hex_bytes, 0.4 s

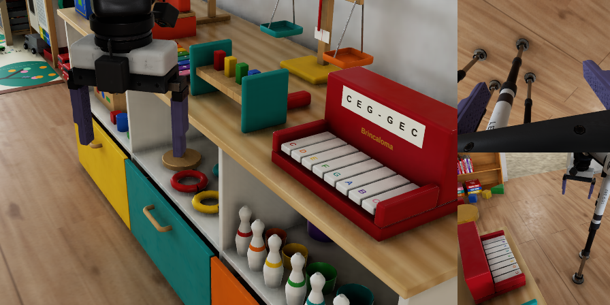R -117 323 645, 0 100 0, 97 0 -26, 110. Camera 551, 0 47 88, 100 0 0

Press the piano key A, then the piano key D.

8C98B58347FB83D8AC5D1
